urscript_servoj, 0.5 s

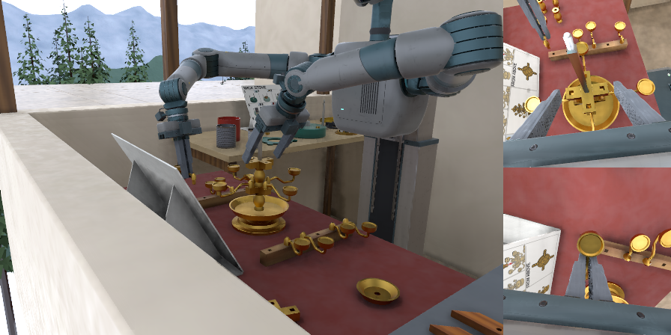R joints 95 43 -107 92 -75 66 -52, 646 -221 114, -2 26 -97, -99 -11 0, 6. L joints 103 38 -108 116 -72 43 -22, 535 13 208, -1 -59 -81, -100 2 0, 96. Torso joints 651. Base. Camera 1184 852 463, -57 -78 -26, -81 59 1
servoj([1.6632, 0.7474, -1.8759, 1.6059, -1.3070, 1.1531, -0.9054]) # right
rq_move(243) # right
servoj([1.7892, 0.6579, -1.8791, 2.0192, -1.2607, 0.7422, -0.3867]) # left
rq_move(65) # left
set_torso([0.651])
set_base([0.000, 0.000, 0.0000])

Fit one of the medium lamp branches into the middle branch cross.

servoj([1.6922, 0.6116, -1.8117, 1.5569, -1.2265, 1.3034, -1.2159]) # right
rq_move(255) # right
servoj([1.8536, 0.8319, -1.9586, 2.1881, -1.3343, 0.8275, -0.3653]) # left
rq_move(217) # left
set_base([0.000, 0.000, -0.0002])
